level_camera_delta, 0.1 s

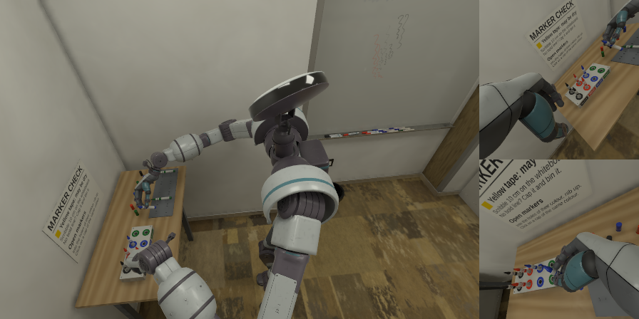R -561 1102 830, 19 47 -86, -87 48 8, 10, tips 21 48 153, 34 78 154, 10 79 154. L -417 1011 439, 0 100 0, 96 0 -28, 40, tips 21 -28 153, 34 -88 154, 9 -88 154. Base. Camera 2056, -3 69 72, 100 5 0

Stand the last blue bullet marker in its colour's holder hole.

R500498458484498512490t501507498i499496499m500497499 L500500500500500500501t500500500i500501500m500501500 B500500500
